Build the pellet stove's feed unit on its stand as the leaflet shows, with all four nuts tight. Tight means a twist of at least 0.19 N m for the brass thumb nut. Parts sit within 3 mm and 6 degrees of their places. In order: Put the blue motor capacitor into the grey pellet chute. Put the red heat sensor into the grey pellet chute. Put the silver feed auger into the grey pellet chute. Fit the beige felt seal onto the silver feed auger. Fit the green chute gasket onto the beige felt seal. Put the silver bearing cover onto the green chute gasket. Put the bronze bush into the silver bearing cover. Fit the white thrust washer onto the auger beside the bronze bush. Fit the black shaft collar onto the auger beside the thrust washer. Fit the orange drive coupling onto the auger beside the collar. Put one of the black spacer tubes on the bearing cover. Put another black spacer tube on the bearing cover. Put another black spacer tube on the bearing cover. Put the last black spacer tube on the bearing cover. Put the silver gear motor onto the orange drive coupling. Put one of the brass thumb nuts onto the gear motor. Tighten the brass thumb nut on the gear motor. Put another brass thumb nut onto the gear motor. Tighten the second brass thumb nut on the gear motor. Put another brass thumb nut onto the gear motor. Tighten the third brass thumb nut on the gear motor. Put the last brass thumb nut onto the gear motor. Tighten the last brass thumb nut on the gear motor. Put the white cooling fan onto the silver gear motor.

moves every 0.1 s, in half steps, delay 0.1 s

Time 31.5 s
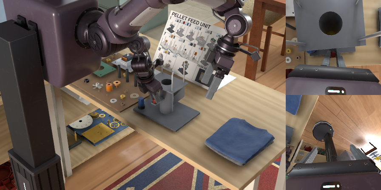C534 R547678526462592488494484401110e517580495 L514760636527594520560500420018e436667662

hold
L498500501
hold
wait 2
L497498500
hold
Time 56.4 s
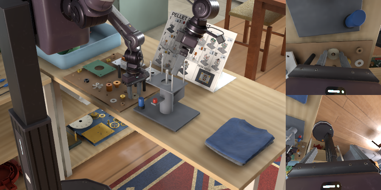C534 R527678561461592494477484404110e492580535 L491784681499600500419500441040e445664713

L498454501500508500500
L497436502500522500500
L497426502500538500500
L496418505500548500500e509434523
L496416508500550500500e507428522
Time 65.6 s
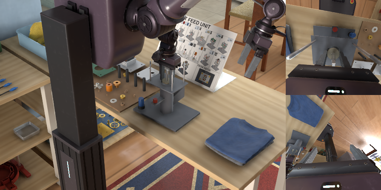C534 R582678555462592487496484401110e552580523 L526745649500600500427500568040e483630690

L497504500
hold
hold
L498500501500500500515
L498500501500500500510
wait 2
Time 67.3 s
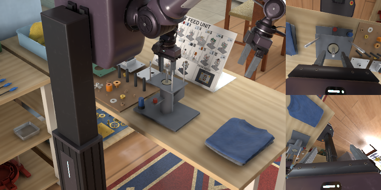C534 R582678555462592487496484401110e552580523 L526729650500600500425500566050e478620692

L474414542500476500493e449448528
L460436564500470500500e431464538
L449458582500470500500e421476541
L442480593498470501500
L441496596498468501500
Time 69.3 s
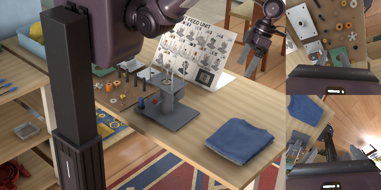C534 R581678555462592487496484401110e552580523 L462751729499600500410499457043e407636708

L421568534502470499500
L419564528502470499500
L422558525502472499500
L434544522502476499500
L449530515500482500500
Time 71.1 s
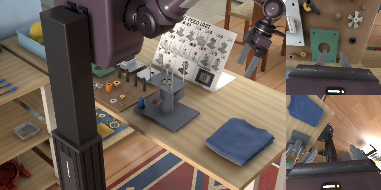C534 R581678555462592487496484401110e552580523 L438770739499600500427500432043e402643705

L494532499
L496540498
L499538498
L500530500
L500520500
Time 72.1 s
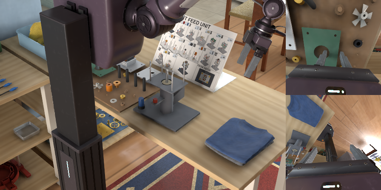C534 R581678555462592487496484401110e552580523 L437781739499600500427500431043e408649706

hold
hold
hold
hold
hold
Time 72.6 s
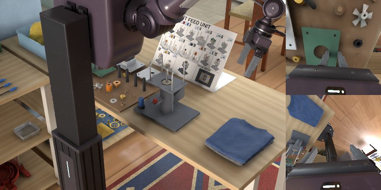C534 R581678555462592487496484401110e552580523 L437781739500600501427500431028e407649706

hold
L500476497500500500490
L502452496
L512432486500498500500
L523418471
L536414458
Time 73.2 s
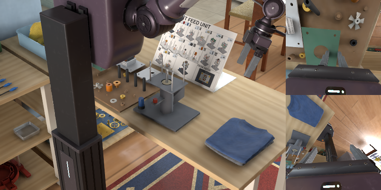C534 R581677555462592487496484401110e552580523 L440767736500600501428501431028e399642705

L546420448
L553426441498498501500
L555430437
L557436436
L558440434e517488510
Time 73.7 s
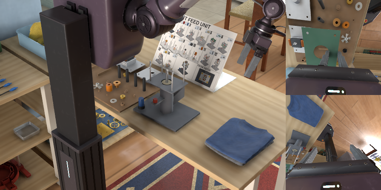C534 R581678555462592487496484401110e552580523 L454747720499600501429500430028e395637703

L561442430500498500500e528488514
L561444430e536486518
L562446429
L561448428
L561450428
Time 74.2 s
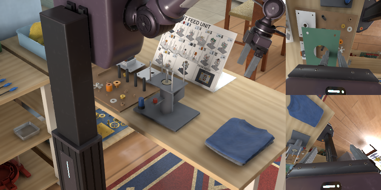C534 R581678555462592487496484401110e552580523 L472732702499600501430500429028e404634707

L562452429499498498500
Re501500502 L564454428e583476518
L564454425e600456514
L566456424500498500500e605446507
L565460422e611446495
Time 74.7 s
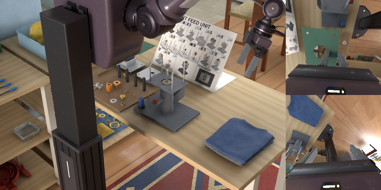C534 R581678555462592487496484401110e552580523 L490720682500600501431500428028e428625711

L563464421e613448484
L563470421e607452476
L563476421499498498500e602472470
L563480421e597482463
L562488422e596478454
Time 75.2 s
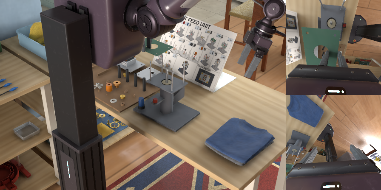C534 R582678555462592487496484401110e552580523 L508712660499600501431500427028e457614704

L558496427500498500500e591482448
L550506433e577498453
L542514442
L530520453499500498500
L521522465
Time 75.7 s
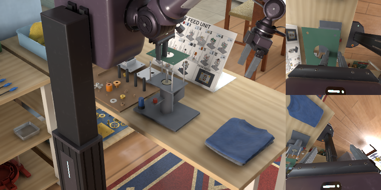C534 R582678555462592487496484401110e552580523 L522715643499600501432500426028e477614692

L511522474
L505516484
L501508492
hold
hold
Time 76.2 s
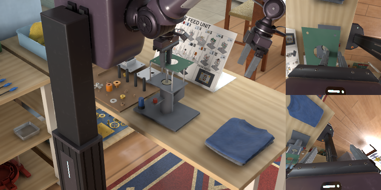C534 R582678555462592487496484401110e552580523 L524719639499600501432500426028e481617689

hold
hold
hold
L496498501
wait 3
L495498504
L492500506
L488500507
L488498507
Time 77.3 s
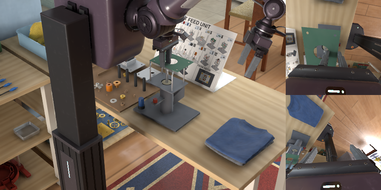C534 R582678555462592487496484401110e552580523 L523719640499600501432500426028e480617691

L488498507
L488500507
L488500507
L489500506
L489500506
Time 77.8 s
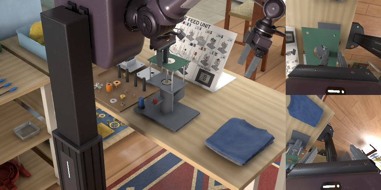C534 R582678555462592487496484401110e552580523 L521719642499600501432500426028e478617692

L491500504
L494498505
L495500504
L496502501
L497506500
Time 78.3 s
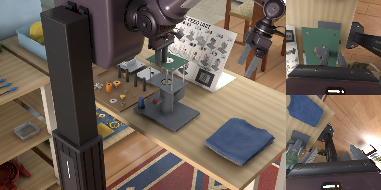C534 R582678555462592487496484401110e552580523 L520719643499600501432500427028e477617693

L497508500
L497508500
L497506500
L497506500
L497508500
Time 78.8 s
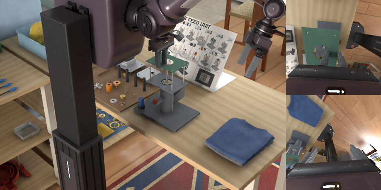C534 R582678555462592487496484401110e552580523 L520721643499600501432500427028e477619693

L496508498
L496506498
L496506501
hold
hold
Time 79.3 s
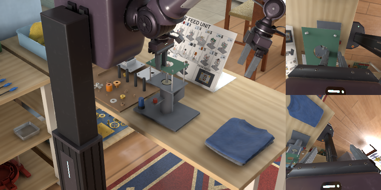C534 R582678555462592487496484401110e552580523 L519724642499600501432500427028e478620693

L497518500e508506494
L497538500
L497554500
L497560500
L498556501
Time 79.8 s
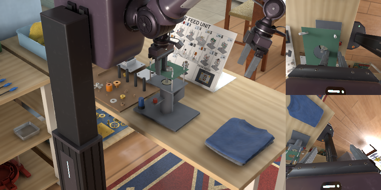C534 R582678555462592487496484401110e552580523 L520733642499600501432500427028e480627692

L497546500
L496534501
L497522500
L497516500
L497512500e503504498
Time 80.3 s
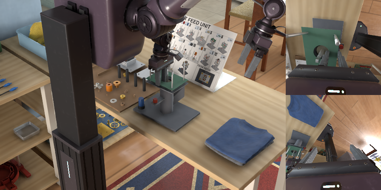C534 R582678555462592487496484401110e552580523 L519743642499600501432500427028e482633691

L497508500e503498498
L497504500
hold
hold
hold
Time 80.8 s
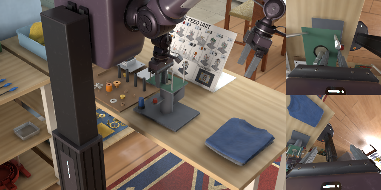C534 R582678555462592487496484401110e552580523 L519745642499600501432500427028e482633690

L497498500500500500514
L497498500500500500508
hold
hold
hold
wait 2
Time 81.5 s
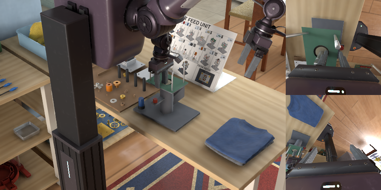C534 R582678555462592487496484401110e552580523 L520745642499600501432500427036e482633690

hold
hold
hold
hold
L497472500
L498444501
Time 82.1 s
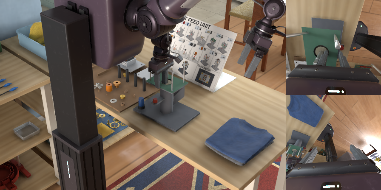C534 R582678555462592487496484401110e552580523 L519743642499600501432500427036e482631690

L498418501
L496404501e481438511
L496404501500502500500
L491416504500506500500
L470434517500516500500
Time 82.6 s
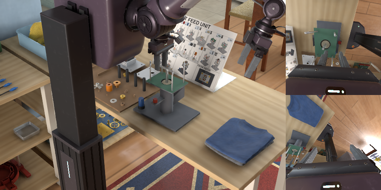C534 R582678555462592487496484401110e552580523 L519719643500600501431500428036e476617693

L448452534500528500510
L434468549500534500500
L430480559500536500500e420472537
L433492567500538500500e417480532
L441502571500538500500e415492530
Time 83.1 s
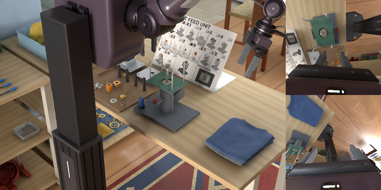C534 R581678555462592487496484401110e552580523 L503711657500600501412501453046e455609703

L454514576501536502500e423504527
L465522581501536502500e433508520
L475534581500536500500e447510512
L487540580500538500500e463514510
L497546577500538500500e478532511
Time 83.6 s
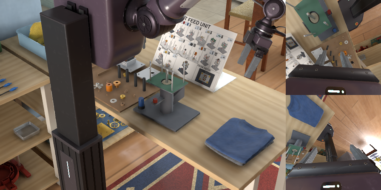C534 R582678555462592487496484401110e552580523 L495719678500600500401500486046e438611708

L505552574500536500500e483556515
L513558568502536499500e497562512
L519558566502538499500e506558508
L525560564502538499500e524546502
L530560560502536499500e536536498
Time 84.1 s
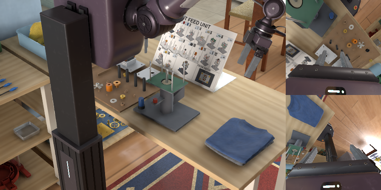C534 R581678555462592487496484401110e552580523 L499735697500600500402500521046e438625711

L532562556502538499500e548526494
Re502500503 L534564552500538500500e551532492
L535564551502538499500e549548489
L536564548500536497500e547550486
L532566546500536497500e553548481
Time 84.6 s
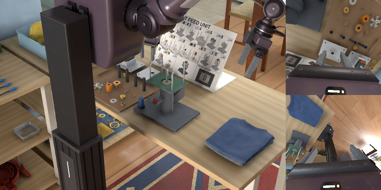C534 R582678555462592487496484401110e552580523 L509753712500600500416500554046e451636708

L529566543502536499500e549558476
L519558533502530499500
L509546523499522498500
L503522515500512497500
L498506504502504499500
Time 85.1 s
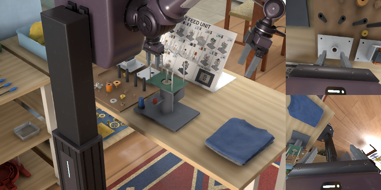C534 R582678555462592487496484401110e552580523 L514767720500600500431501572046e460647704

L497498500
hold
L497502500
L494520502
L491538504
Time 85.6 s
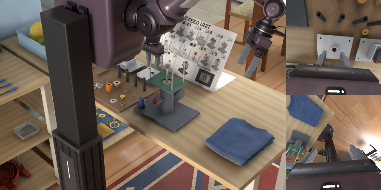C534 R582678555462592487496484401110e552580523 L514769721501600500431500573046e460648703

L492544503e509548481
L498542501
L497534500
L497522500
L497510500
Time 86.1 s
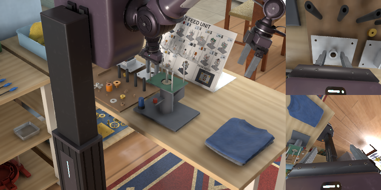C534 R582678555462592487496484401110e552580523 L514779721500600500431500572046e463658699

hold
hold
L497498500500500500469
hold
hold
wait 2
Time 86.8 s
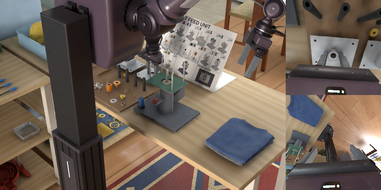C534 R582678555462592487496484401110e552580523 L514779721500600500431500572030e463658698

hold
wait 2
L497478500
L500454497
L515428494502498499500
L526410481
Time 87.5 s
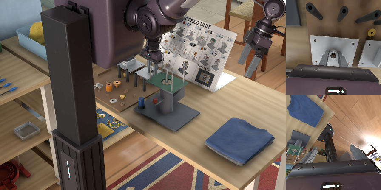C534 R582678555462592487496484401110e552580523 L514774721500600500431500572030e461652702

L535400474500498500500
L541400467
L539404459
L537406453499498498500
L534408448
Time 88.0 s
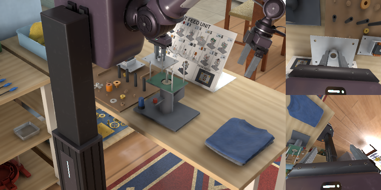C534 R582678555462592487496484401110e552580523 L525749712500600501430500571030e461638704

L530410446500498500500
L525414439e520454493
L522418432
L517422425500498500500
L512424422e521454485
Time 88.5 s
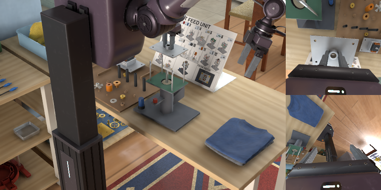C534 R582678555462592487496484401110e552580523 L533726696501600501429500570030e464627703

L505432416e521448482
L498440410e523450478
L487450405497498500500e520462480
L481460404e519462479
L474478405500498500500e522468476
